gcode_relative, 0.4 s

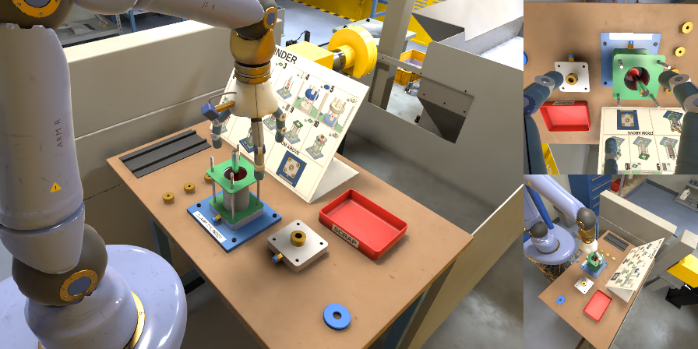R 431 11 213, 0 -1 -100, 58 81 0, 126, tips 0 -71 147, 62 36 147, -61 35 146. Base. Camera 1 -407 646, 57 52 -64, 69 -72 3

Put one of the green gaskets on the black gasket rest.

G91 G1 X-5.8 Y43.7 Z-16.2 A0.0 B0.0 C0.0 S126.0
